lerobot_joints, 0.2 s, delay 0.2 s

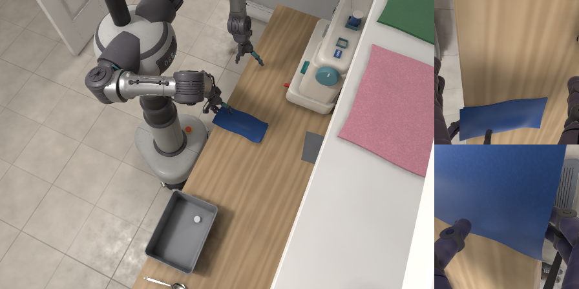R joints 101 -15 41 105 -126 -57 -40, 302 24 801, 53 0 -85, -85 0 -53, 47, tips 0 -31 96, 8 27 97, -8 27 97. L joints 142 22 8 128 76 20 91, 321 205 902, 31 0 -95, 95 0 31, 83, tips 0 50 96, 8 -50 97, -8 -49 97. Torso joints 317. Camera 505 -493 1845, -15 34 -93, 91 42 0
{"right_j1.pos": 101.5, "right_j2.pos": -15.2, "right_j3.pos": 40.7, "right_j4.pos": 105.2, "right_j5.pos": -125.8, "right_j6.pos": -57.3, "right_j7.pos": -40.2, "right_grip.pos": 56, "right_thumb_x.pos": 0.0, "right_thumb_y.pos": -30.9, "right_thumb_z.pos": 96.3, "right_index_x.pos": 7.6, "right_index_y.pos": 27.3, "right_index_z.pos": 96.8, "right_middle_x.pos": -7.6, "right_middle_y.pos": 27.3, "right_middle_z.pos": 96.7, "left_j1.pos": 141.8, "left_j2.pos": 22.5, "left_j3.pos": 8.0, "left_j4.pos": 127.8, "left_j5.pos": 75.7, "left_j6.pos": 19.8, "left_j7.pos": 90.7, "left_grip.pos": 100, "left_thumb_x.pos": 0.0, "left_thumb_y.pos": 49.9, "left_thumb_z.pos": 96.2, "left_index_x.pos": 7.6, "left_index_y.pos": -49.6, "left_index_z.pos": 96.9, "left_middle_x.pos": -7.6, "left_middle_y.pos": -49.2, "left_middle_z.pos": 97.1, "t1.pos": 317.2}

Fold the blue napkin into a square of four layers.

{"right_j1.pos": 101.0, "right_j2.pos": -14.7, "right_j3.pos": 41.1, "right_j4.pos": 105.3, "right_j5.pos": -126.0, "right_j6.pos": -58.0, "right_j7.pos": -40.5, "right_grip.pos": 46, "right_thumb_x.pos": 0.0, "right_thumb_y.pos": -26.0, "right_thumb_z.pos": 96.2, "right_index_x.pos": 7.6, "right_index_y.pos": 24.5, "right_index_z.pos": 96.9, "right_middle_x.pos": -7.6, "right_middle_y.pos": 24.1, "right_middle_z.pos": 96.7, "left_j1.pos": 141.4, "left_j2.pos": 22.7, "left_j3.pos": 8.1, "left_j4.pos": 127.7, "left_j5.pos": 75.0, "left_j6.pos": 20.0, "left_j7.pos": 91.2, "left_grip.pos": 100, "left_thumb_x.pos": 0.0, "left_thumb_y.pos": 49.9, "left_thumb_z.pos": 96.2, "left_index_x.pos": 7.6, "left_index_y.pos": -49.0, "left_index_z.pos": 97.2, "left_middle_x.pos": -7.6, "left_middle_y.pos": -49.2, "left_middle_z.pos": 97.1, "t1.pos": 318.6}
